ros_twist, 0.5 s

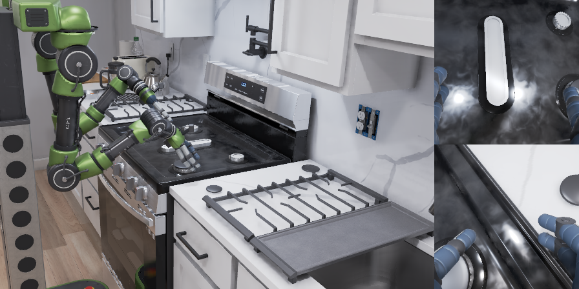R 484 -256 60, 57 -29 -77, -50 -86 -5, 70, tips 0 -44 145, 12 43 147, -12 43 146. L 512 92 132, 60 -18 -78, -15 -98 12, 126, tips 0 75 145, 12 -74 147, -12 -74 147. Base. Camera -272 -1754 725, 46 82 -34, 88 -48 3

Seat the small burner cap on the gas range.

right_twist: {linear: {x: -0.009, y: -0.067, z: 0.007}, angular: {x: -0.25, y: -0.29, z: 0.23}}
right_gripper: {position: 0.070}
right_thumb: {thumb_x: 0.000, thumb_y: 0.000, thumb_z: 0.000}
right_index: {index_x: 0.000, index_y: 0.000, index_z: 0.000}
right_middle: {middle_x: 0.000, middle_y: 0.000, middle_z: 0.000}
left_twist: {linear: {x: 0.042, y: -0.233, z: -0.022}, angular: {x: 0.17, y: -0.08, z: -0.56}}
left_gripper: {position: 0.126}
left_thumb: {thumb_x: 0.000, thumb_y: 0.000, thumb_z: 0.000}
left_index: {index_x: 0.000, index_y: 0.000, index_z: 0.000}
left_middle: {middle_x: 0.000, middle_y: 0.000, middle_z: 0.000}
cmd_vel: {linear: {x: 0.000, y: 0.000}, angular: {z: 0.000}}
